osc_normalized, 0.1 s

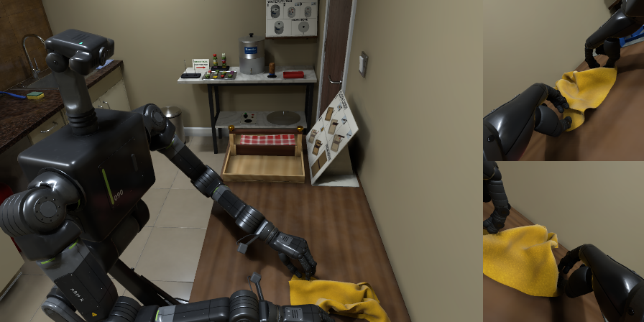R 621 -91 16, 48 15 -87, 83 24 50, 11, tips 16 38 121, 24 64 125, 7 64 125, -10 40 66, -22 39 60. L 554 70 19, 45 -11 -89, -87 19 -46, 15, tips 16 -34 123, 23 -65 125, 6 -64 126, -10 -40 66, -22 -39 59. Base. Camera 604 -589 833, -27 80 -54, 95 30 -4

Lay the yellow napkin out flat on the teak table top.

[-0.042, -0.005, 0.001, 0.000, 0.006, -0.014, 0.04, 0.000, -0.014, 0.000, 0.000, 0.000, 0.000, 0.000, 0.000, 0.000, 0.000, 0.000, 0.000, 0.000, 0.000, 0.000, -0.017, 0.021, 0.000, 0.011, 0.008, 0.021, 0.20, -0.005, 0.012, -0.005, 0.000, 0.000, 0.000, 0.000, 0.000, 0.000, 0.000, 0.000, 0.000, 0.000, 0.000, 0.000, 0.000, 0.000, 0.000]
